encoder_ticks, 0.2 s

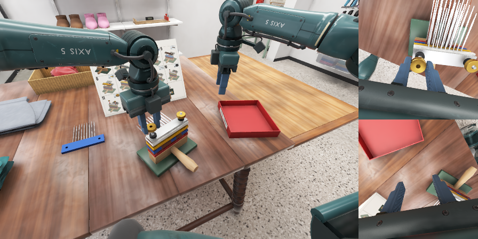R joints 109 44 -102 77 -77 94 141, 540 -294 218, 0 0 -100, -94 33 0, 55. L joints 112 5 -109 82 -65 78 93, 452 -39 176, 0 0 -100, 37 -93 0, 29. Torso joints 330. Base. Camera 111 -24 489, 73 -21 -65, -28 -96 0
3285,2554,889,2920,1168,3122,3650,55,3326,2101,813,2986,1305,2932,3111,29,330,0,0,2048

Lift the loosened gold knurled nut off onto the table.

3285,2554,889,2920,1168,3122,3649,55,3354,2157,832,3074,1308,2942,3080,0,330,0,0,2048
